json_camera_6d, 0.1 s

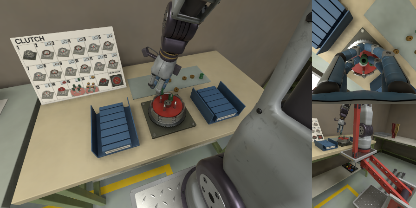R 5 -67 545, -22 55 81, 46 -67 58, 0, tips 18 -4 146, 18 7 146, -18 15 146, -18 -16 146. Base. Head -19 49. Camera 1374, 0 -65 -76
{"arm": {"position": [0.005, -0.067, 0.545], "rotation": [-0.861, -0.498, 0.106, 0.461, -0.675, 0.576], "gripper": 0.000, "thumb": [0.018, -0.004, 0.146], "index": [0.018, 0.007, 0.146], "middle": [-0.018, 0.015, 0.146], "ring": [-0.018, -0.016, 0.146]}, "base": [0.000, 0.000, 0.000], "head": [-0.331, 0.857]}

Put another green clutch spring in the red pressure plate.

{"arm": {"position": [0.005, -0.063, 0.541], "rotation": [-0.864, -0.493, 0.104, 0.456, -0.676, 0.580], "gripper": 0.000, "thumb": [0.018, 0.003, 0.142], "index": [0.018, -0.005, 0.141], "middle": [-0.018, 0.003, 0.141], "ring": [-0.018, -0.004, 0.142]}, "base": [0.000, 0.000, 0.000], "head": [-0.331, 0.857]}
